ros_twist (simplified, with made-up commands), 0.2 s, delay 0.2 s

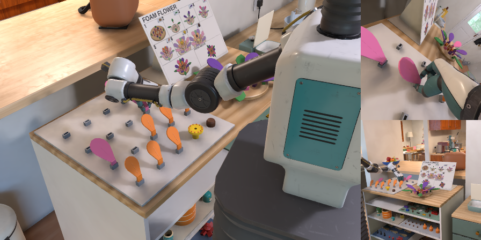R 569 -347 39, 1 0 -100, -26 -97 0, 5, tips 15 33 124, 16 60 125, 6 45 63, -10 42 56, -22 42 51. Base. Camera -7 583 774, 35 -73 -59, -91 -42 -2

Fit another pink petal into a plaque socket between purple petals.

twist: {linear: {x: 0.002, y: -0.001, z: 0.031}, angular: {x: 0.00, y: 0.00, z: 0.00}}
gripper: {position: 0.000}
thumb: {thumb_x: 0.001, thumb_y: 0.007, thumb_z: -0.005}
index: {index_x: 0.001, index_y: -0.020, index_z: -0.007}
middle: {middle_x: 0.000, middle_y: 0.000, middle_z: -0.005}
ring: {ring_x: 0.001, ring_y: 0.004, ring_z: -0.005}
little: {little_x: 0.000, little_y: 0.000, little_z: 0.000}
cmd_vel: {linear: {x: 0.000, y: 0.000}, angular: {z: 0.00}}
